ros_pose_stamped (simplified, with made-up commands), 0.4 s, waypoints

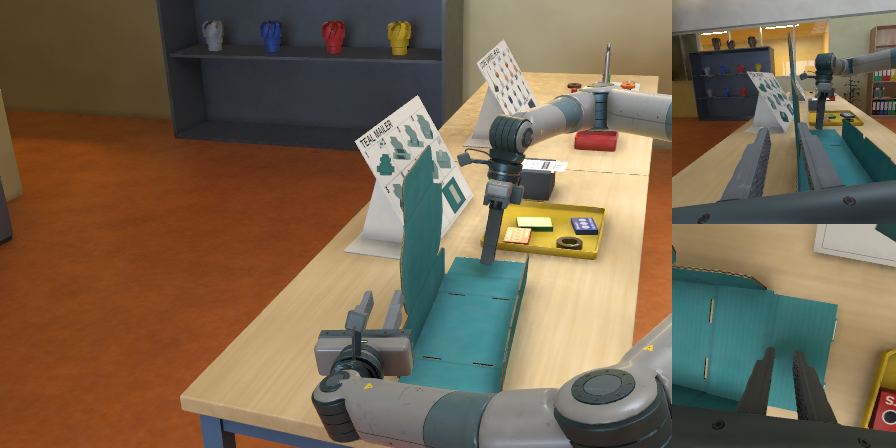R 541 -205 814, 12 20 -97, 5 -98 -20, 23. L 616 270 946, 13 -99 4, -99 -12 10, 35. Base. Camera 282 1271 1511, 35 -86 -38, -93 -35 -5
right_pose: {position: {x: 0.5410, y: -0.2055, z: 0.8144}, orientation: {x: -0.993, y: -0.017, z: -0.060, w: 0.100}}
right_gripper: {position: 0.0232}
left_pose: {position: {x: 0.6158, y: 0.2696, z: 0.9460}, orientation: {x: 0.544, y: -0.431, z: 0.516, w: 0.502}}
left_gripper: {position: 0.0349}
base: {forward: 0.0000, left: 0.0000, turn_left: 0.000}

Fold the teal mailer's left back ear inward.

right_pose: {position: {x: 0.5396, y: -0.1580, z: 0.8156}, orientation: {x: -0.997, y: -0.018, z: -0.047, w: 0.065}}
right_gripper: {position: 0.0411}
left_pose: {position: {x: 0.6349, y: 0.2805, z: 0.9452}, orientation: {x: 0.602, y: -0.302, z: 0.572, w: 0.468}}
left_gripper: {position: 0.0149}
base: {forward: -0.0001, left: 0.0000, turn_left: 0.000}
